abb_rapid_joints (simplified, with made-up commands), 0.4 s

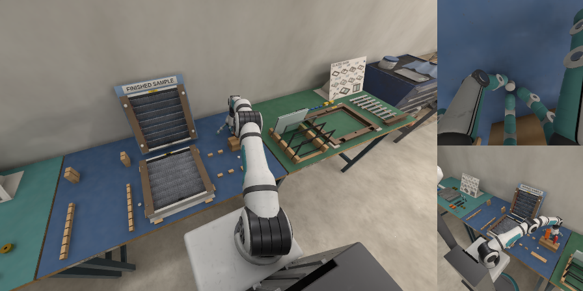R joints 22 74 44 0 62 144, 734 -269 19, -1 0 -100, -97 -25 1, 24, tips 0 -20 146, 113 -37 129, 12 16 146, -12 16 146, -112 -36 129. Torso joints 753. Base. Camera 15 154 846, 59 -26 -77, -40 -92 0
MoveAbsJ [21.7,74.2,44.0,-0.2,62.0,143.7], v10, fine, tool0;
g_MoveTo 24.2;
Set_thumb [0.0,-20.1,146.4];
Set_index [112.9,-36.6,128.9];
Set_middle [11.7,16.3,146.3];
Set_ring [-12.0,16.1,146.4];
Set_little [-112.4,-36.4,129.3];
Set_torso [753.4];
Set_base [0.0,0.0,0.0];

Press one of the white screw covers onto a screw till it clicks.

MoveAbsJ [21.7,74.8,43.4,-0.2,61.9,143.7], v10, fine, tool0;
g_MoveTo 21.1;
Set_thumb [0.0,-17.6,146.3];
Set_index [112.5,-37.3,129.3];
Set_middle [9.7,13.8,146.3];
Set_ring [-10.0,14.1,146.4];
Set_little [-112.5,-36.3,129.2];
Set_base [0.1,0.2,0.0];
